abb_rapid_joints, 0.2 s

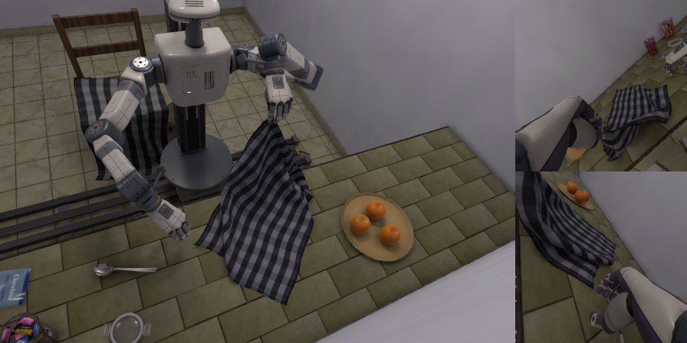R joints 85 37 -58 56 87 -75 -26, 727 -274 79, 3 3 -100, 76 65 5, 35, tips 15 22 125, 21 71 125, 4 72 125, -12 72 122, -27 75 109. L joints 106 28 -55 94 65 -102 47, 570 99 317, 21 -3 -98, -96 16 -21, 0, tips 13 -45 124, 21 -50 126, 4 -52 126, -12 -47 122, -27 -49 109. Torso joints 537. Camera 1170 -318 1044, -47 33 -82, 40 91 13
T_ROB_R: MoveAbsJ [84.5,36.7,-58.3,55.6,87.0,-74.5,-26.1], vmax, fine, tool0;
T_ROB_R: g_MoveTo 34.7;
T_ROB_R: Set_thumb [15.1,21.8,124.6];
T_ROB_R: Set_index [21.0,71.5,125.3];
T_ROB_R: Set_middle [4.1,71.6,125.4];
T_ROB_R: Set_ring [-12.4,72.5,121.8];
T_ROB_R: Set_little [-27.1,74.5,109.2];
T_ROB_L: MoveAbsJ [105.6,27.9,-54.7,94.0,65.1,-102.2,46.8], vmax, fine, tool0;
T_ROB_L: g_MoveTo 0.0;
T_ROB_L: Set_thumb [12.8,-44.9,123.6];
T_ROB_L: Set_index [21.2,-50.1,125.6];
T_ROB_L: Set_middle [4.2,-51.7,126.0];
T_ROB_L: Set_ring [-12.4,-47.0,121.6];
T_ROB_L: Set_little [-27.3,-48.8,108.7];
Set_torso [537.5];

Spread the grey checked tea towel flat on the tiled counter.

T_ROB_R: MoveAbsJ [85.2,35.0,-58.6,52.7,87.1,-75.0,-28.2], vmax, fine, tool0;
T_ROB_R: g_MoveTo 34.5;
T_ROB_R: Set_thumb [15.2,22.4,124.9];
T_ROB_R: Set_index [20.9,70.7,125.5];
T_ROB_R: Set_middle [4.1,71.1,124.9];
T_ROB_R: Set_ring [-12.5,73.2,121.7];
T_ROB_R: Set_little [-27.1,74.7,109.2];
T_ROB_L: MoveAbsJ [107.3,28.0,-54.7,91.8,66.8,-102.4,45.3], vmax, fine, tool0;
T_ROB_L: Set_thumb [20.1,-77.2,105.6];
T_ROB_L: Set_index [18.9,-29.9,116.1];
T_ROB_L: Set_middle [4.9,-40.8,120.3];
T_ROB_L: Set_ring [-12.3,-47.6,121.9];
T_ROB_L: Set_little [-27.1,-48.7,108.7];
Set_torso [536.6];
